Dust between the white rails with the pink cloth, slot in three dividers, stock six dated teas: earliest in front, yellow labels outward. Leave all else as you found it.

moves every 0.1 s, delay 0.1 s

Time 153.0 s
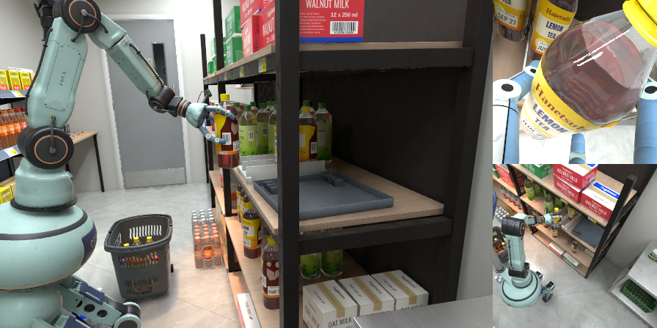C513 R484530527591541493492499400089t500453654i542533651m455533651e387444484

R499499531501486500500
R501498517501491500500
R501498506
R501498502
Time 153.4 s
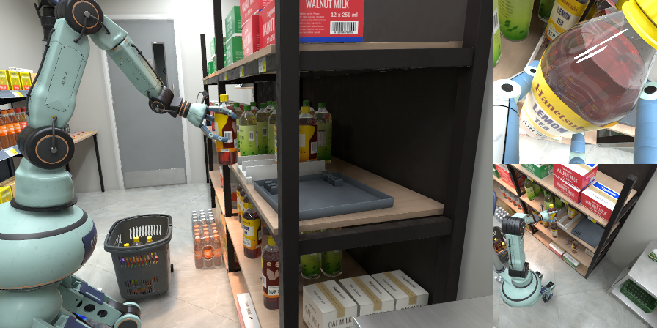C513 R483531541590541512514500401088t500453654i541532651m455533651e387444485

hold
hold
R500498504500497500500
R503498509500494500500
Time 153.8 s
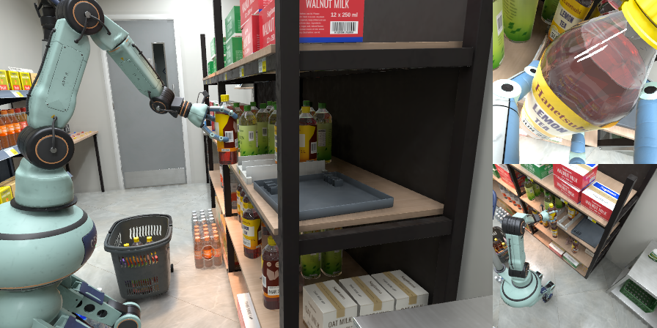C513 R484531542590541513515500401088t500453654i541532651m455533651e388445486

R512498513501491500500
R521499514501488500500
R528500511500490500500
R531501507500493500500
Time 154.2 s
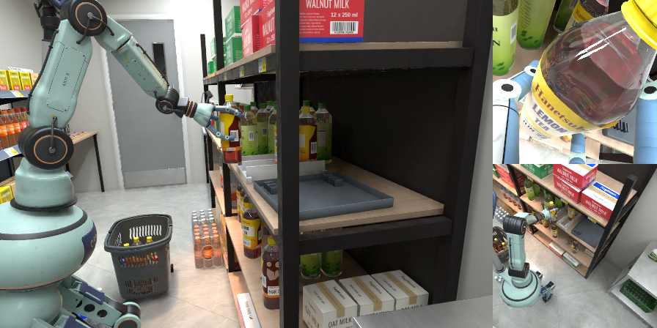C513 R489531548588540525527500404088t500453654i541532651m455533651e390446487

R531500506501494500500
R530500505501495500500
R529501505501496500500
R529502506501496500500
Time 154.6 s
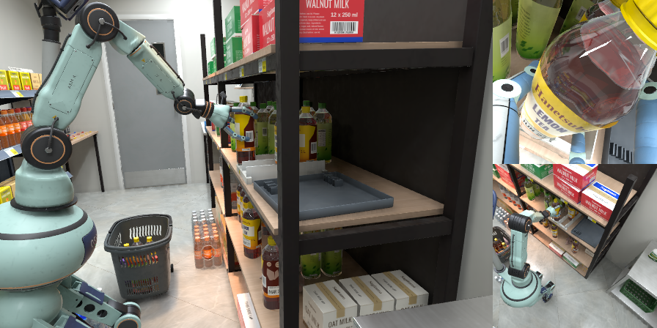C513 R503533551585541533536500407088t500453654i541532651m455533651e398450489

R529504505500497500500
R528505505500497500500
R527506506501497500500
R527507505501497500500
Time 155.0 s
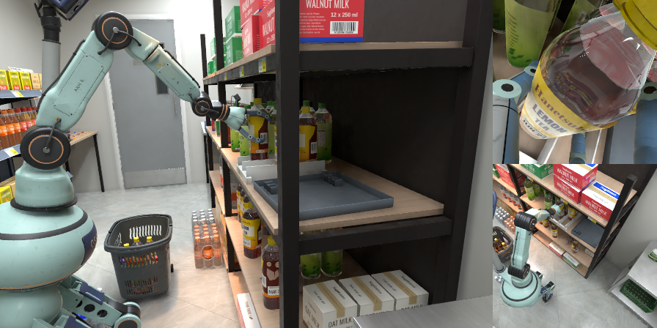C513 R516536554583541537541500409088t500453654i541532651m455533651e407456493

R525508505
R522508504501498499500
R515508503
R508507502
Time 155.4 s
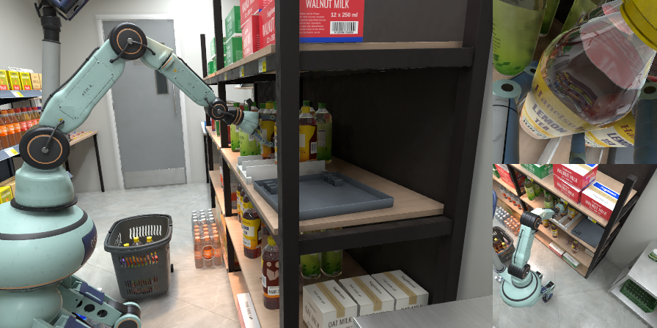C513 R527541556582541540544500410087t500453654i540532651m455533651e416463495

R503504501
R500501500
hold
hold
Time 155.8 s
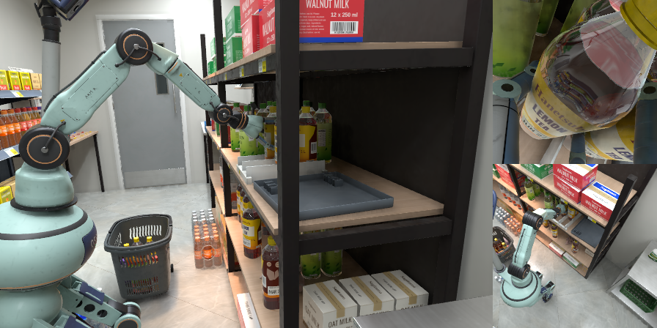C513 R530544557582540541545500411087t500453654i540532651m455533651e419466497

hold
R499500499t500522497i493492500m508487500
Rt500508500i498496501m503496501
Rt500499499i501500500m499500500
Rt500497499i503500501m497501501
R498500497t500496498i505501501m495502501
